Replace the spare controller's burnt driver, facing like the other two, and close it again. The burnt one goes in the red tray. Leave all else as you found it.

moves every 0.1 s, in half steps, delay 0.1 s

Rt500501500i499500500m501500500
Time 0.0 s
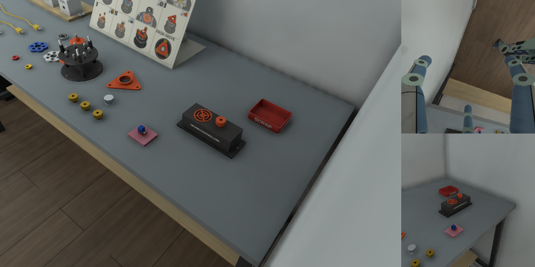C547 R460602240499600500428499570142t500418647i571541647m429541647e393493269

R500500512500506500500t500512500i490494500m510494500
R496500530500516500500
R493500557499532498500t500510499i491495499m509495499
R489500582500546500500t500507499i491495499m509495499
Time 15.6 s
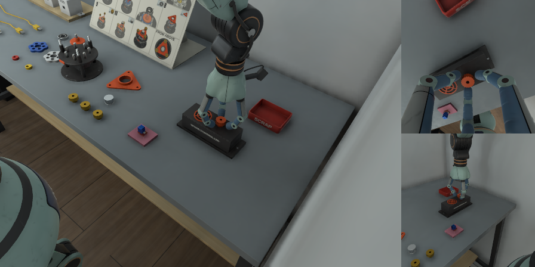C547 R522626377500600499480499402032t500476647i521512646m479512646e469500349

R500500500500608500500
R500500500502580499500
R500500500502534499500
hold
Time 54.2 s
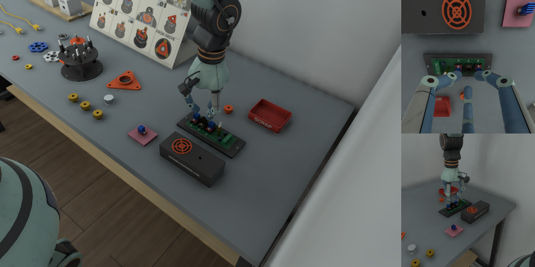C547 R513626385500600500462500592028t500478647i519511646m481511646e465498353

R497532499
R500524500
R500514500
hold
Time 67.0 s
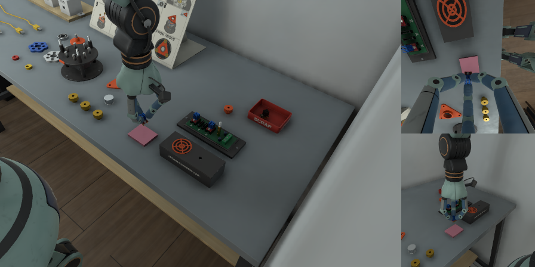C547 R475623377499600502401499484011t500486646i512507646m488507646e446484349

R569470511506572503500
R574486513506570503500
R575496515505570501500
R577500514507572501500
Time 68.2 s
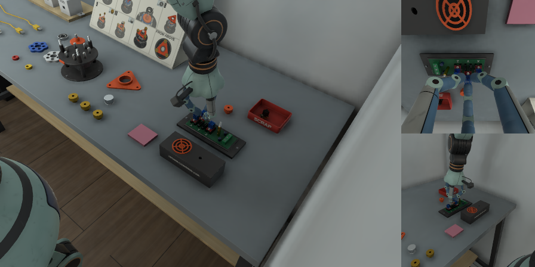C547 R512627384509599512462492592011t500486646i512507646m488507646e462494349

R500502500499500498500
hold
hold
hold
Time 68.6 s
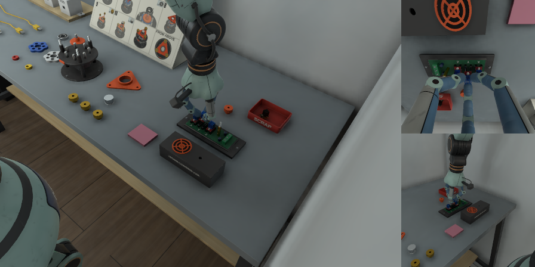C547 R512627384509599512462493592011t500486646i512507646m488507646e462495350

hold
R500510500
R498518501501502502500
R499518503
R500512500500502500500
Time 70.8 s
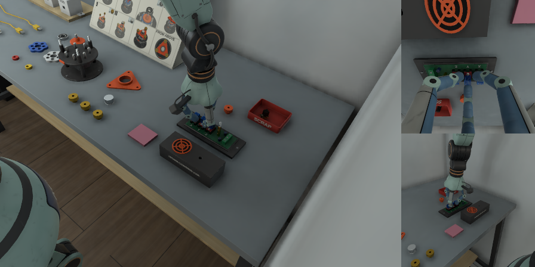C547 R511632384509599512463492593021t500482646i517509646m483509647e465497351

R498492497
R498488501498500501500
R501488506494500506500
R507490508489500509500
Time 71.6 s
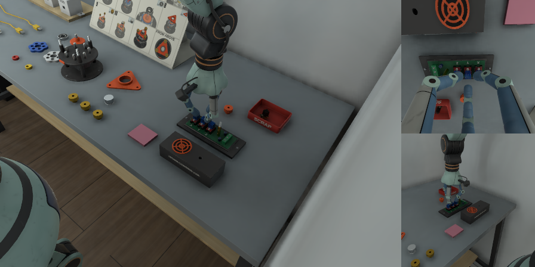C547 R512628386501600501464499593023t500480647i517510646m483510647e465499353

hold
hold
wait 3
Rt500506500i496498501m505497500
hold
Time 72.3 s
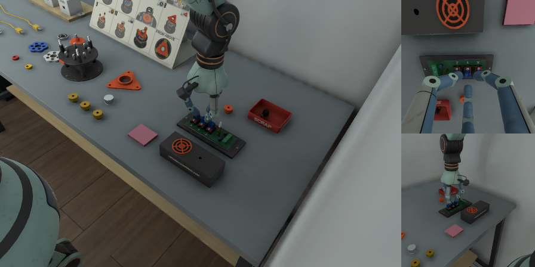C547 R512628386500600500464500593024t500480647i518510646m483510647e465500353

Rt500506500i496498500m505497500
Rt500506499i494497499m505497499
Rt500506500i495497500m505497500
Rt500505500i495497500m505497500
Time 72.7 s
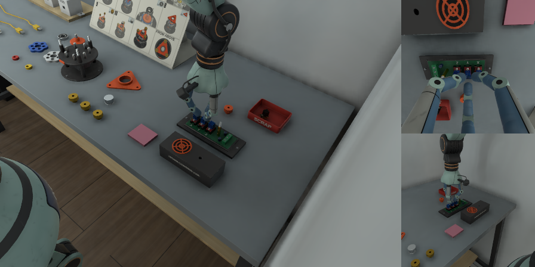C547 R512628386500600500464500593011t500488647i513508647m489506647e465500353

Rt500505500i495497500m505497500
Rt500505500i495497500m505497500
R501504502t500502499i497498499m502499499
R501510502t500506497i494496496m507496496
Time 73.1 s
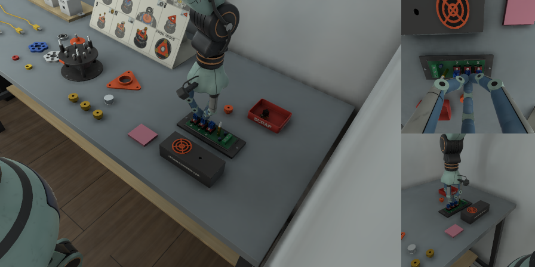C547 R512628386500600500464500593000t500493648i508505648m493504648e465500353

R500512500i493496496m508495496
R500510500
R500512500t500509496i491494495m511494494
R500514500t500511494i487492492m514492491
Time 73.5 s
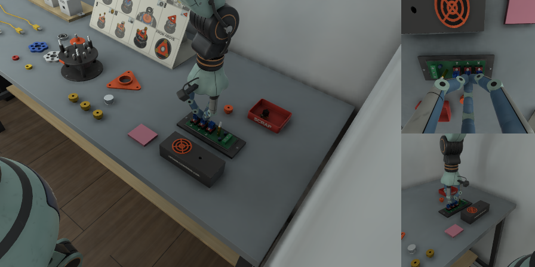C547 R513629386500600500464500593000t500493647i507504647m494504648e466500354

R500516500
R500518500t500511495
hold
hold
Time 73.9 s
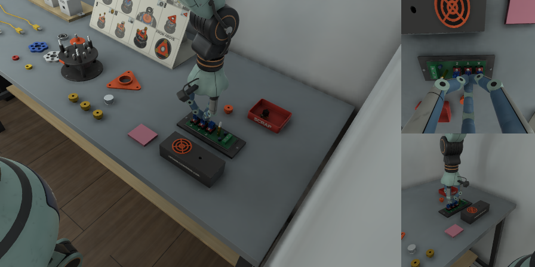C547 R513630386500600500464500593000t500494647i506504647m495504648e466501354

R498498501t500504497i493495495m508494494
R498478501t500481503i514507502m486507501
R496460493t500458502i537521502m462521501
R492454482500498500500t500455501i544526501m455526500
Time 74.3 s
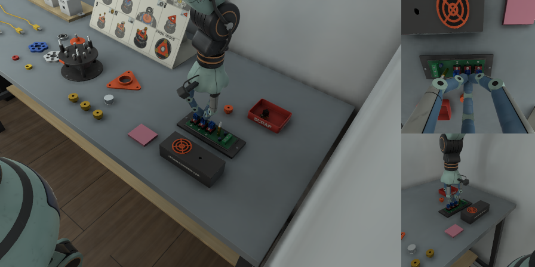C547 R513627386500600500464500593012t500484648i512507647m489506647e465499353

R486464471t500465497i533519498
R482478460
R480488454
R478494453498500501500m498501499
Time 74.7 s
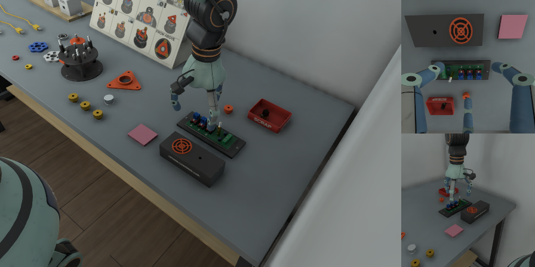C547 R509620379500600500463500593101t500441647i551529647m449529647e460493348

R478498453498498501500
R478500453
R478500453
R479504452
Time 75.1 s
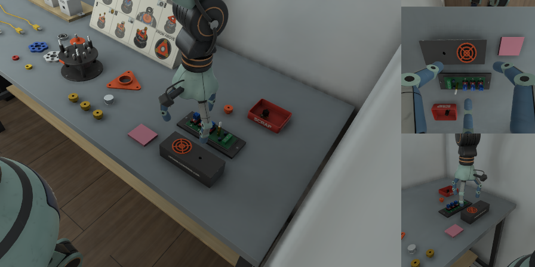C547 R504619368500600500462500592103t500440647i552530647m448530647e457488343

R479510452
R480516456498498501500
R485520469
R491524480
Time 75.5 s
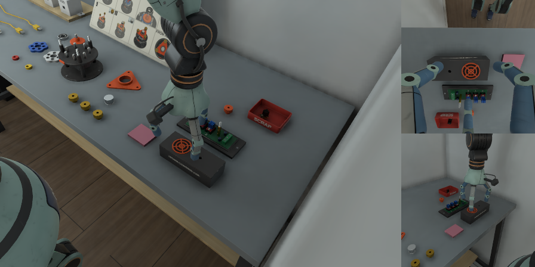C547 R500622358500600500461500592104t500440647i552530647m448530647e456486339

R497518490
hold
hold
hold
R499512498
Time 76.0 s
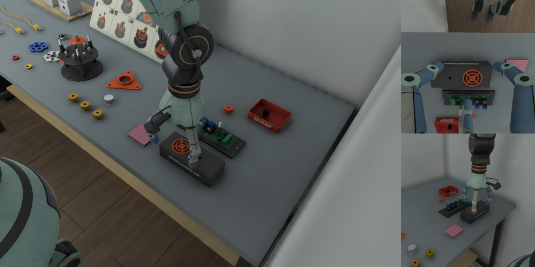C547 R499625356499600500461500592104t500440647i552530647m448530647e458487339

R499524498502498499500
R500534500
R500538500
R500532500
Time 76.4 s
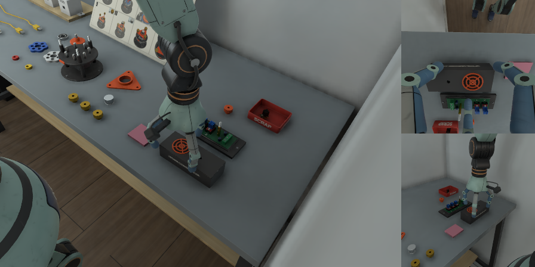C547 R499629356500600500460500592104t500440647i552530647m448530647e461490340

R500524500
R500512500
hold
R500500500
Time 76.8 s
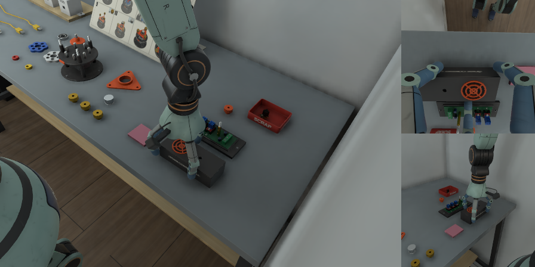C547 R499635356500600500460500592104t500440647i552530647m448530647e465493342

hold
Rt500508500i495497500m505497500
Rt500514500i490494500m510494500
Rt500512500i489494500m510494500
Rt500506500i490494500m510494500
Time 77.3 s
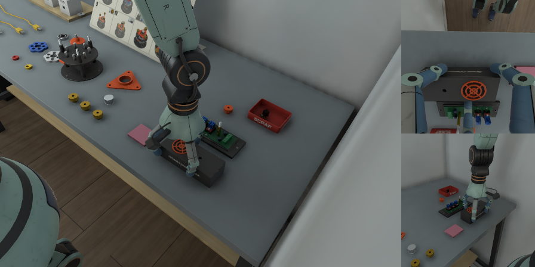C547 R499635356500600500460500592087t500450647i545526647m455526647e465493342

Rt500502500i496498500m504498500
Rt500499500i499500500m501500500
Rt500503499i496498499m505497499
Rt500506499i493497499m508495499
R500498500
R500482500t500506500i493497500m509494499
R500464500499500498500
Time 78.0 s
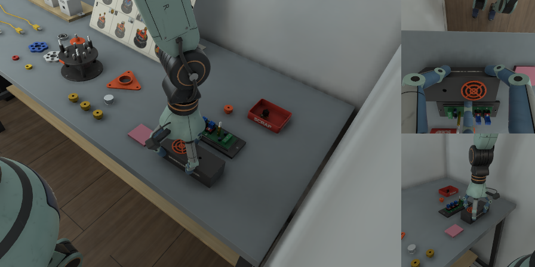C547 R499635356500600500460500592075t500455646i539521646m459524646e465493342

R498440501i494499499
R500424504i494500499
R508426518
R519442537
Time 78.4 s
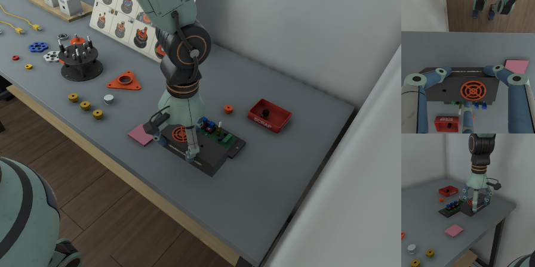C547 R499622357501600500461500592073t500456647i538520646m458523646e456486338

R531464563499502503500
R539482581
R540498583i494501499
R536508571
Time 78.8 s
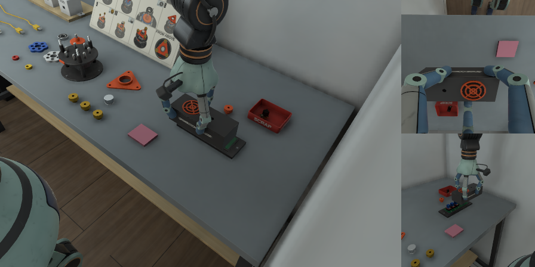C547 R505613370500600499461501592073t500456647i538520646m458523646e454486341

R524514551
R514516529
R507512512i494497499m510495499
hold
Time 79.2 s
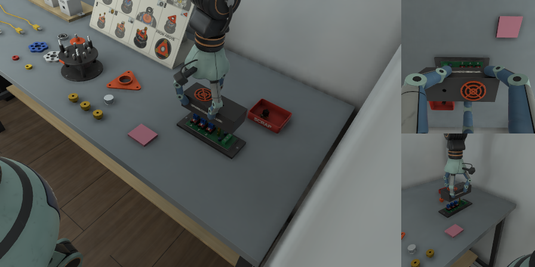C547 R511616381500600499461501592073t500456647i537521646m458523647e459492348

hold
hold
R499516498502502499500
R499534498i494500500
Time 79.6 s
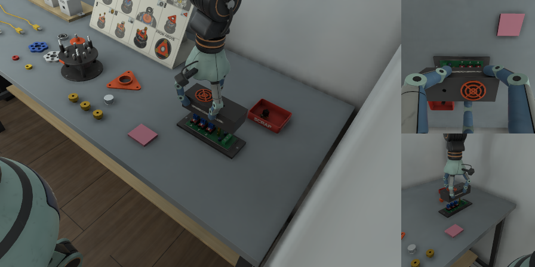C547 R511616382500600500461500592073t500457647i537519646m458524647e460492348

R499548498
R500550500
R500540500
R500526500
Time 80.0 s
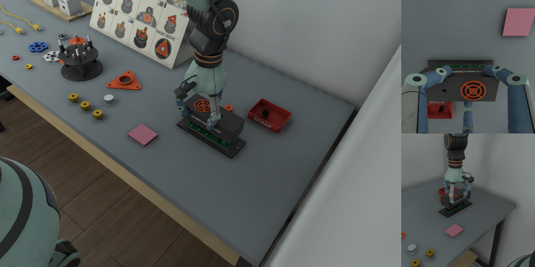C547 R511626381500600500462500592073t500457647i537520646m458524647e464497351

R499518498i493501499m509494499
R499516498
R500516500
R501514502
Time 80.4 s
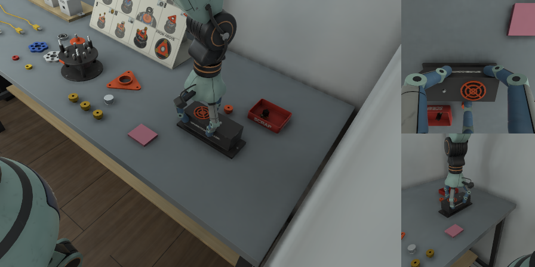C547 R511631381500600500462500592073t500457647i537520646m458523647e466499352

R500508500i495498499m510495499
hold
R500500500
hold
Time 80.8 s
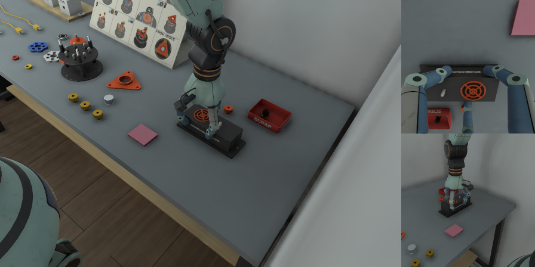C547 R511633381500600500462500593072t500457647i537519646m458524647e467500353

Rt500502499i496499499m507496499
Rt500501500i499500500m502499500
Rt500499500i501501500m499501500
Rt500497500i503502500m497502500
Rt500495500i505503500m496502500
Rt500489500i510507500m492505500
Rt500492500i508506500m496503500
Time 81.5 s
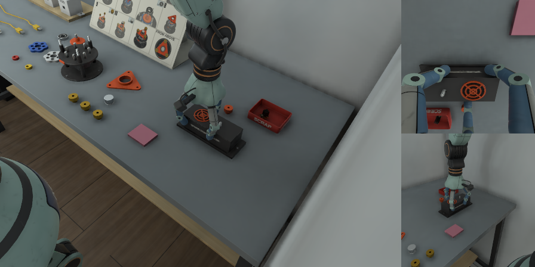C547 R511633381500600500462500592081t500452647i540521646m454526647e467500353

Rm500501500
Rm503499500
R501500506m502499500
R504500511
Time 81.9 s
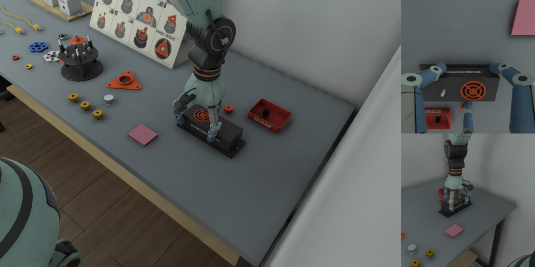C547 R511633381500600500462500592092t500446646i547526646m453528647e467500353

R508502507
R510502497
R506496487
R500494484i499501501
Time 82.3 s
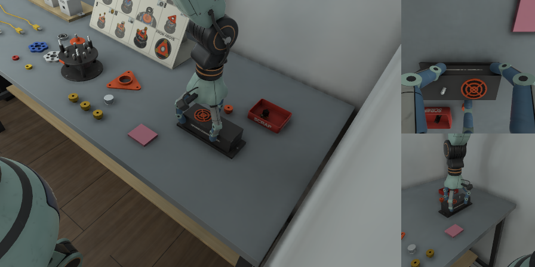C547 R513633382500600500462500593093t500446646i548527646m453527647e467501353

R488500486
R480510493
R486512499
R494510501m502499500
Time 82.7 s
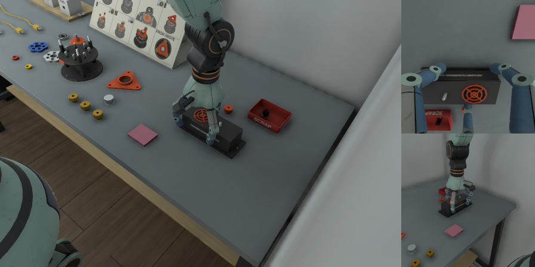C547 R510633380500600500462500593094t500446646i547527647m451528647e467500352

R504506502500504500500
R510502506500508500500m504498500
R509504508500512500500
R506508510500514500500m501500500
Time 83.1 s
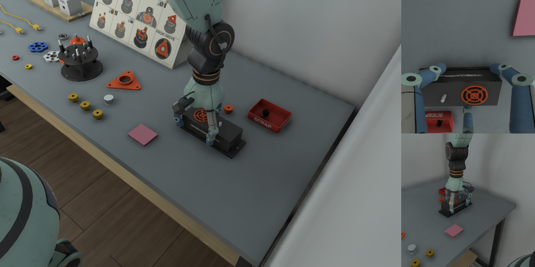C547 R511635381500600500466500594092t500446646i547527647m453527647e468501353

R502508508
R499506503
R497506499500492500500i499501499m499500500
R495500499500484500500
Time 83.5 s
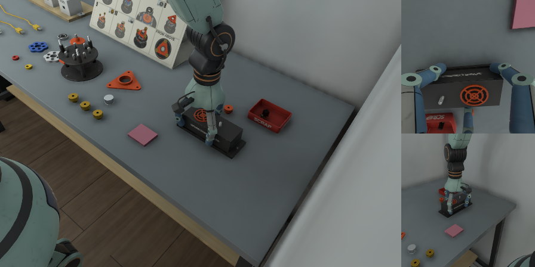C547 R511636382500600500470500595092t500446646i547527647m454527647e468503354

R495480499500486500500
R497458499500492500500
R500446500
R500446500
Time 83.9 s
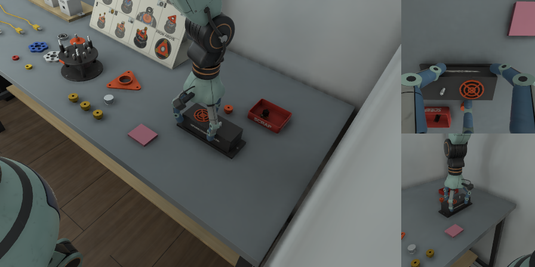C547 R511630381500600500461500592092t500445646i546527646m453527647e466500353

R500466500
hold
R500500500
hold
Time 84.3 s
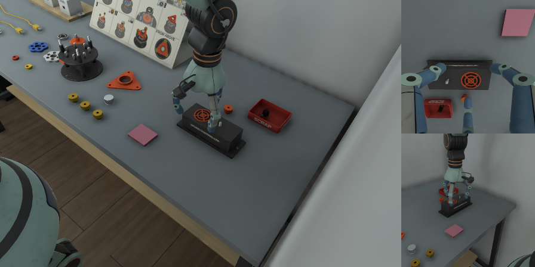C547 R511624381500600500462500592092t500445646i546527646m453527647e463495350

R501498502t500506500i495496500m505497500
R507492508t500512500i489493500m510494500
R514486517t500512500i489493501m510494500
R524488526t500512500i489494500m510494500
R530492533t500512500i490494500m511494500
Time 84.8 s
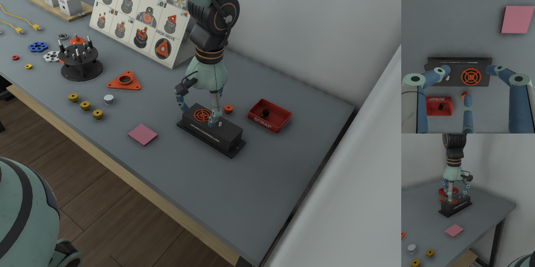C547 R512623383500600500462500592072t500456647i538522646m461522647e463496351

R531496535t500512500i490494500m511494500
R531498535t500511500i490494500m511494500
R532500537t500503499i495497499m505497499
R532502537t500503500i497498500m504498500
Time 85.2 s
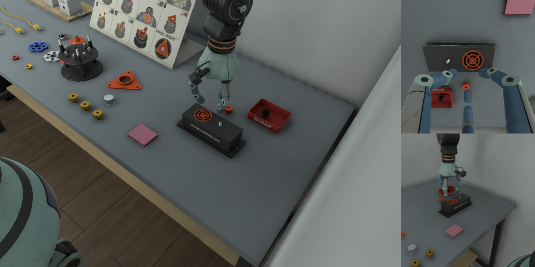C547 R519621391500600500462500592044t500471647i526515647m474515647e466500354

R531506535t500503499i497498499m503498499
R531508535t500506499i493496498m507496498
R530516533t500501500i498499500m502499500
R526522529t500503500i496498499m505497499
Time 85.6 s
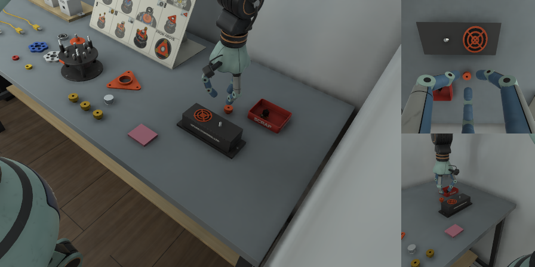C547 R526622399500600500462500592033t500475646i521512645m479512646e470507358

R517526518t500498501i503502501m497502501
R508526509i503502501
R502516503
R501506502
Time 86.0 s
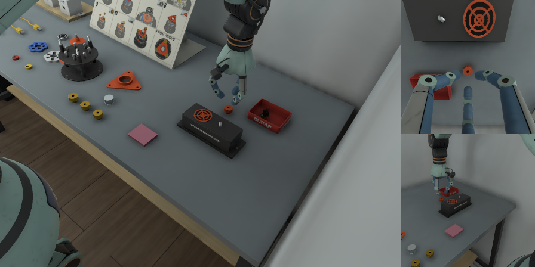C547 R530628403500600500462500592033t500475646i521512646m479512646e473514361

hold
hold
hold
R503510501
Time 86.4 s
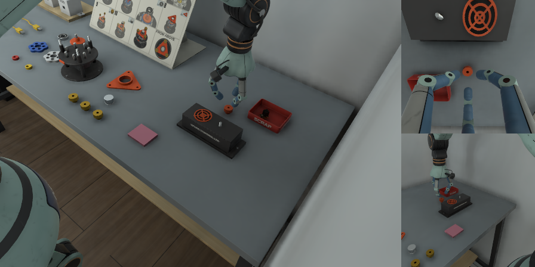C547 R530629403500600500462500592035t500474646i522513646m478513646e473515362

R503524501
R503534501
R501536502
R500532500
